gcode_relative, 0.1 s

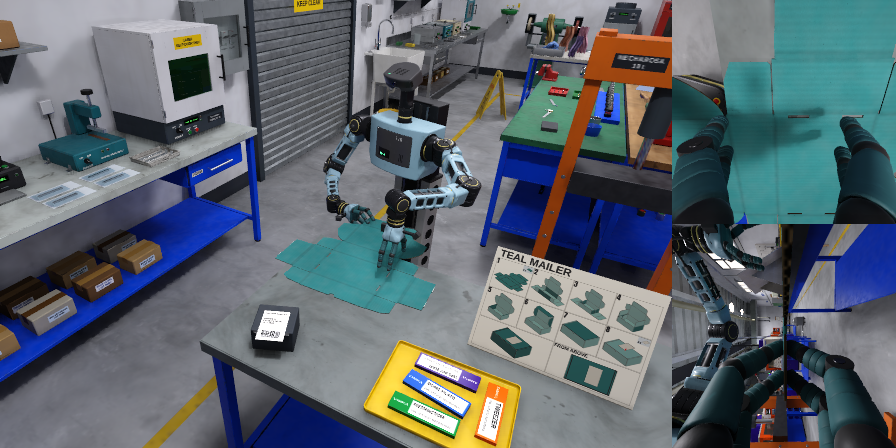R 331 79 2, -3 100 -1, 0 -1 -100, 0, tips 19 -5 130, 19 7 130, -19 7 130, -19 -5 130. L 540 369 70, 0 0 -100, 96 28 0, 112, tips 19 66 131, 19 -66 131, -19 -66 131, -19 66 131. Base. Camera 1571 1128 950, -60 -61 -51, -72 69 2

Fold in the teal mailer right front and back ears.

T1 G91 G1 X-1.2 Y-8.3 Z-0.3 A-0.1 B-0.1 C-0.2 S0.0
T2 G91 G1 X-0.3 Y-0.2 Z-6.7
